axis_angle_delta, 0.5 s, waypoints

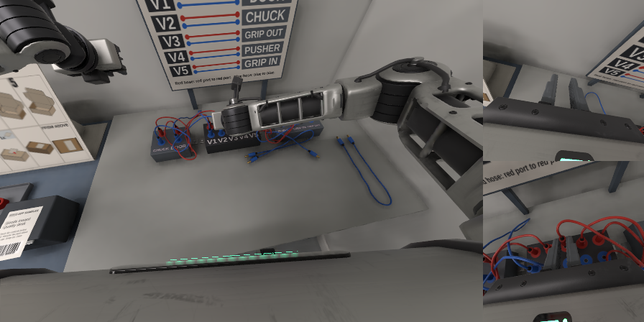R 528 10 88, 76 10 -65, 14 -99 0, 12. L 555 300 238, 75 13 -64, 17 -98 0, 23. Base. Head -3 57. Camera 110 -4 465, 54 -3 -84, -6 -100 0

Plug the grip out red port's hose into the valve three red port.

right position: 0.0 0.0 -1.4; rotation: -0.02 -0.93 0.36 0.4; gripper: 0.0
left position: 0.0 0.0 0.0; rotation: -0.09 -1.00 0.01 0.5
base: 0.0 0.0 0.0
head: 0.1 -0.1
